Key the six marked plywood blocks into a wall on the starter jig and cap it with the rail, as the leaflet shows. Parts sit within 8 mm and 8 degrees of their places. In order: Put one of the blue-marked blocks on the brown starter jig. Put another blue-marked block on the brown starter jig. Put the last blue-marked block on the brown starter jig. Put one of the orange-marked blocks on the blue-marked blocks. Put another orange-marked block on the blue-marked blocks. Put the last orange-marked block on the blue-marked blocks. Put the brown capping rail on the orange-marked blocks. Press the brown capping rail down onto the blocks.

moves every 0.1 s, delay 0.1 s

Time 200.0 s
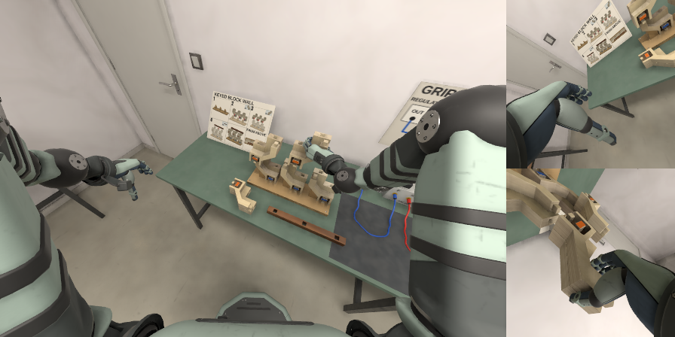C548 R565606369542519589410501543053t514506605i518572606m504572606r490572602e567532290 L423603325500600501497501400079t513507604i517415605m503415606r489414602e459512268

hold
hold
hold
R500497496501500500500
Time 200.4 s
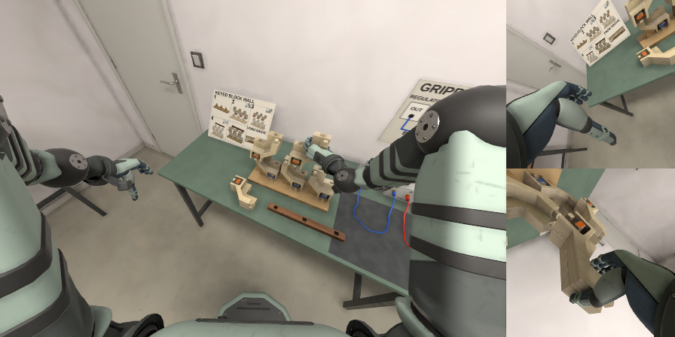C548 R565607368542520589410502543053t513506605i518572606m504572606r490572602e567532289 L423603325500600500497500400079t513507604i517415605m503415606r489414602e458511266

hold
hold
hold
hold
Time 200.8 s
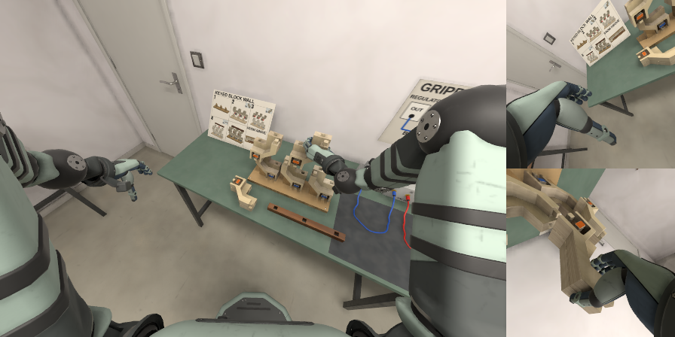C548 R565606368542519589410501543053t513506605i518572606m504572606r490572602e567532290 L423603324500600501497501400079t513507604i517415605m503415606r489414602e459511267

R499501500 L500500500
R498502499
R496504499501500500500
R494506500
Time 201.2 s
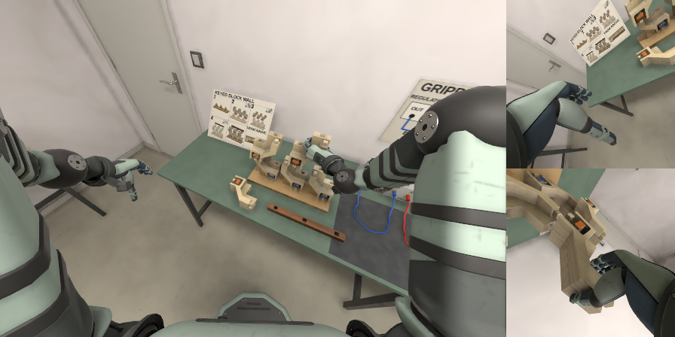C548 R564607368542519589410501543053t513506605i518572606m504572606r490572602e567533290 L423603324500600500497500400079t513507604i517415605m503415606r489414602e458511266

R492508502501500500500
R492509504502501500500
R491509504
R491508504
